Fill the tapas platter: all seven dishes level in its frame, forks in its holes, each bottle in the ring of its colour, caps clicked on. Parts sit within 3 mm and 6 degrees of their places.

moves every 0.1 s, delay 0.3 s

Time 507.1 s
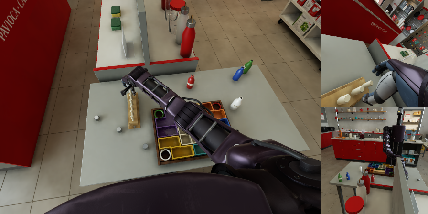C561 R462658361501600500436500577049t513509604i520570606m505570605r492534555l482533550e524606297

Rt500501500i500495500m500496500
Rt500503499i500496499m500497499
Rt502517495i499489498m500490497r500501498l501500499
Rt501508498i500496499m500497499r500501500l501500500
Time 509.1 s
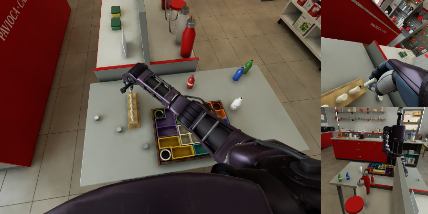C561 R463649361500600501436500577005t513531604i520549605m505548605r492534553l482533548e528605298

R569495483e569498489
R569500483r500500498l500500498e565499481
R569500484498500500500
R570500484
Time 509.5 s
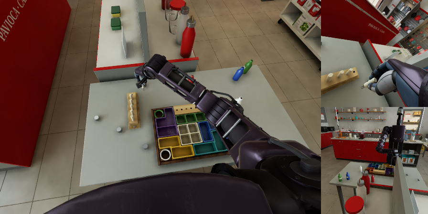C561 R483638356500600500437500577005t513531604i520549605m505548605r492534551l483533546e549604300

R570500484498500500500r500501498l500501499
R569500484
R570500484498500500500
R570500484
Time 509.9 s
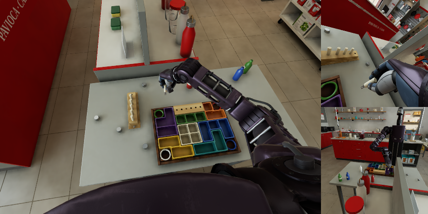C561 R513638350500600498437501577005t513531604i520549605m505548605r492534549l482533544e578601289

R565503485
R555509487499500500500r499501499l500501499
R539514491
R522515495
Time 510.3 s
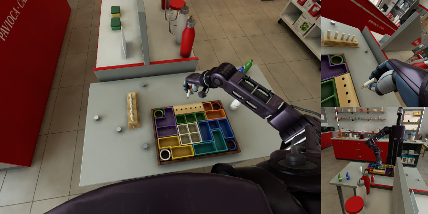C561 R540638344500600497437502577005t513531604i520549605m505548605r492534548l482534544e598590277

R508512498
hold
hold
hold
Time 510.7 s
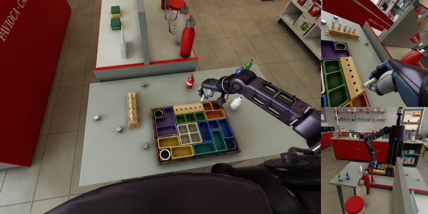C561 R550643342499600496437502577005t513531604i520549605m505548605r491535547l482535543e603586272

R499501498501500500500
R499503496503500501500
R500505495504500502500
R500507495504500503500
R500508496503500502500
